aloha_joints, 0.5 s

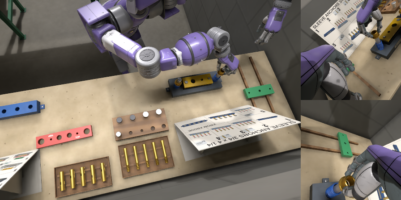R joints 138 -7 -88 75 -108 72 -126, 535 215 141, 4 -3 -100, 85 53 2, 21, tips 15 28 124, 24 63 125, 6 65 125, -10 43 56. L joints 136 74 -73 73 111 -92 -40, 505 439 208, 0 0 -100, -71 71 0, 50, tips 15 -14 124, 24 -79 125, 6 -79 125, -10 -40 66. Torso joints 327. Base. Camera 657 -340 920, -23 21 -95, 56 82 4
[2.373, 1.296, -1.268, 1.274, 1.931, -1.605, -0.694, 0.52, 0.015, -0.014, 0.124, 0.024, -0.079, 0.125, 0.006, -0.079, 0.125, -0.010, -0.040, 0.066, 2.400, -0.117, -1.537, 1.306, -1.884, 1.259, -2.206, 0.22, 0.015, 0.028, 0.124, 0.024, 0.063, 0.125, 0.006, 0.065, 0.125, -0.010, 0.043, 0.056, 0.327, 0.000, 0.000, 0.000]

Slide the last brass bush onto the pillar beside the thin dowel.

[2.373, 1.296, -1.268, 1.275, 1.931, -1.605, -0.694, 0.52, 0.015, -0.015, 0.124, 0.024, -0.079, 0.125, 0.006, -0.079, 0.125, -0.010, -0.040, 0.065, 2.384, -0.115, -1.552, 1.319, -1.901, 1.246, -2.191, 0.06, 0.016, 0.037, 0.122, 0.022, 0.058, 0.124, 0.007, 0.060, 0.123, -0.010, 0.042, 0.056, 0.327, 0.000, 0.000, 0.000]
